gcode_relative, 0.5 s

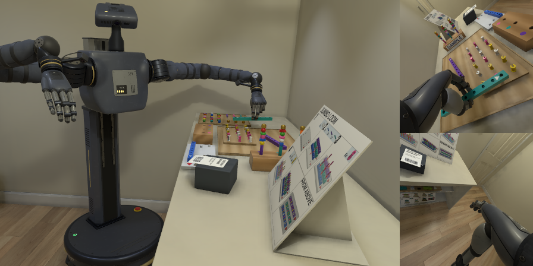R 415 -399 207, 0 0 -100, 98 -18 0, 96, tips 15 -30 113, 21 123 113, 4 124 114, -13 124 110, -29 118 91. L 432 592 84, -1 0 -100, -72 69 0, 14, tips 15 -32 124, 24 -60 125, 6 -60 125, -10 -42 57, -22 -41 52. Base. Camera 1311 -761 410, -66 70 -26, 72 69 4

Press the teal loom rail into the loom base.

T2 G91 G1 X21.1 Y-108.4 Z-2.6 A-0.1 B0.0 C16.4 S0.0
T2 M100 (thumb) 0.0 -1.2 -0.6
T2 M100 (middle) 0.2 1.0 -0.3
T2 M100 (ring) -0.9 -1.0 -1.0
